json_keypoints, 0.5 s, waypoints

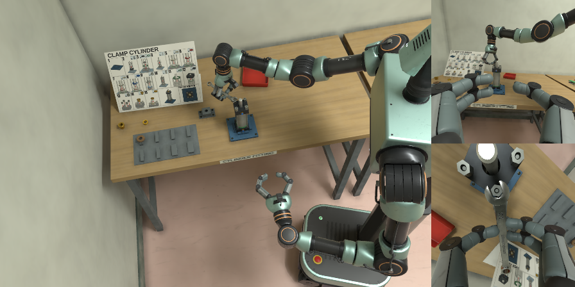R 676 -285 1028, 3 5 -100, 55 83 6, 8, tips 0 -14 129, 12 11 130, -12 12 131. L 422 95 1080, 37 -92 11, -93 -37 0, 29, tips 0 24 129, 12 -23 131, -12 -23 131. Base. Camera 371 761 2317, 19 -52 -84, -97 -21 -9
{"right": {"points": [672.0, -290.9, 1147.7, 668.0, -297.2, 1027.1, 683.6, -273.4, 1028.7], "thumb": [0.0, -14.1, 128.7], "index": [11.5, 11.3, 130.2], "middle": [-11.5, 11.5, 130.6]}, "left": {"points": [377.7, 205.5, 1067.7, 398.9, 85.5, 1080.5, 444.7, 103.7, 1080.4], "thumb": [0.0, 23.5, 129.2], "index": [11.5, -23.0, 130.6], "middle": [-11.5, -22.7, 130.5]}, "base": [0.0, 0.0, 0.000]}

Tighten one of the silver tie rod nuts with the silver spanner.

{"right": {"points": [672.7, -291.1, 1145.7, 670.9, -293.6, 1025.3, 682.0, -277.0, 1026.5], "thumb": [0.0, -5.1, 124.7], "index": [11.5, 3.3, 126.2], "middle": [-11.5, 3.4, 126.3]}, "left": {"points": [378.1, 205.6, 1068.7, 399.5, 85.6, 1081.4, 445.0, 103.7, 1081.4], "thumb": [0.0, 24.2, 129.4], "index": [11.5, -23.2, 130.3], "middle": [-11.5, -22.6, 130.1]}, "base": [-0.7, -0.1, 0.000]}
